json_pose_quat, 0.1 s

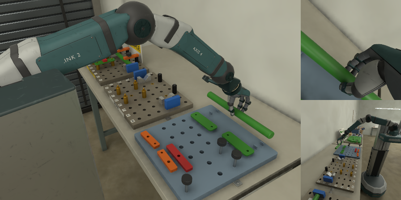R -49 -728 961, 0 0 -100, -17 -99 0, 23, tips 15 29 124, 24 66 125, 6 66 125. Base. Camera -477 -24 1529, 69 -48 -54, -60 -80 -6
{"arm": {"position": [-0.049, -0.728, 0.961], "rotation": [0.000, -0.997, 0.083, 0.001], "gripper": 0.023, "thumb": [0.015, 0.029, 0.124], "index": [0.024, 0.066, 0.125], "middle": [0.006, 0.066, 0.125]}, "base": [0.000, 0.000, 0.000]}

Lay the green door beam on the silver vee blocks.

{"arm": {"position": [-0.049, -0.728, 0.974], "rotation": [0.001, -0.996, 0.084, 0.001], "gripper": 0.008, "thumb": [0.016, 0.047, 0.118], "index": [0.023, 0.056, 0.122], "middle": [0.006, 0.058, 0.121]}, "base": [0.000, 0.000, -0.001]}
